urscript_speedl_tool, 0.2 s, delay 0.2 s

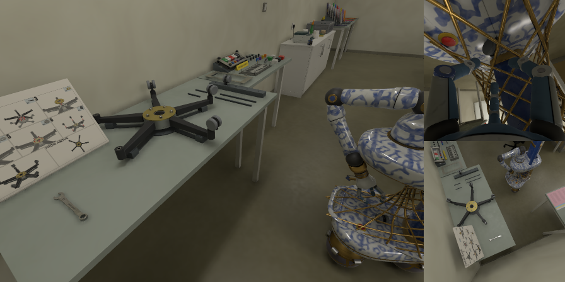R 818 899 740, 49 81 -33, 87 -48 11, 58, tips 0 -37 147, 32 18 147, -32 19 146. Base. Camera 1296, -2 56 83, 100 3 0

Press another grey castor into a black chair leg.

speedl(in_tool([-0.033, -0.004, 0.033, -0.02, 0.14, 0.68]), a=5)
rq_move(150)
set_thumb([0.000, 0.000, 0.000])
set_index([0.000, 0.000, 0.000])
set_middle([0.000, 0.000, 0.000])
set_base([0.000, 0.000, 0.00])
